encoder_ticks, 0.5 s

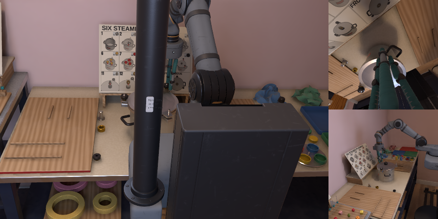R joints 11 -19 45 82 -17 62 -19, 647 31 182, 0 0 -100, 16 -99 0, 28. Torso joints 811. Base. Camera -600 219 864, 83 -12 -54, -11 -99 7
2171,1836,2557,2977,1859,2757,1837,28,811,0,0,2048

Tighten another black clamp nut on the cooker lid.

2153,1860,2557,2978,1857,2759,2000,0,811,0,0,2048
